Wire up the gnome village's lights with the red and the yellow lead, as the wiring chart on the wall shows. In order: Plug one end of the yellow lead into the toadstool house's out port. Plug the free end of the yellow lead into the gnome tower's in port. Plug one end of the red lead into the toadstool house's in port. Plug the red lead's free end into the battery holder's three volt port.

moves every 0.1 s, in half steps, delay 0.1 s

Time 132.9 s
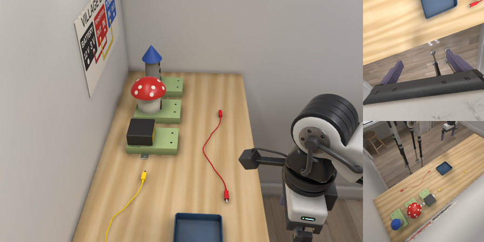C539 R548627333500600500517500599110e621596287

hold
B501498500
B503492500
B506484500
B509476500
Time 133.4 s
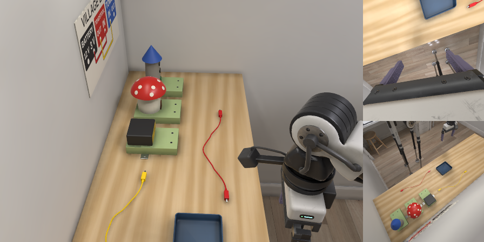C539 R547627334500600500517500599110e620596288

B512470500
B514465500
B515461500
B515460501
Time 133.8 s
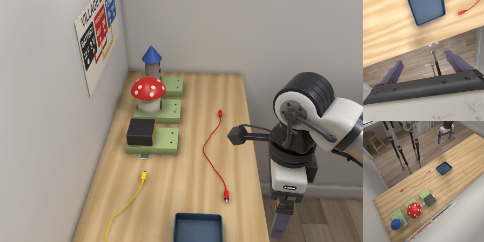C539 R545627348500600500517500599110e618596301

B515460501
B515463500
B513466500
B511472500
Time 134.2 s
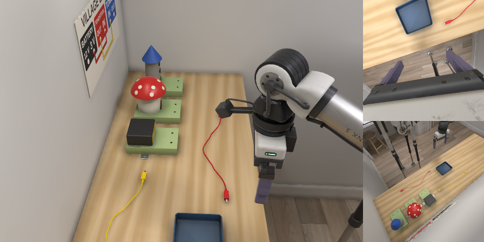C539 R541627366500600500516500599110e614596318

B509478500
B506486500
B502494500
hold
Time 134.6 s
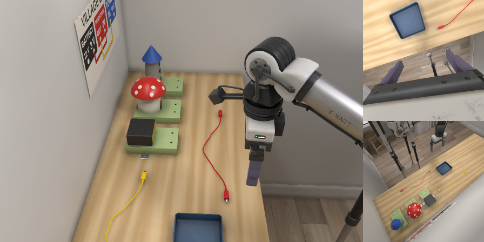C539 R539627374500600500516500599110e612596328

hold
hold
hold
hold
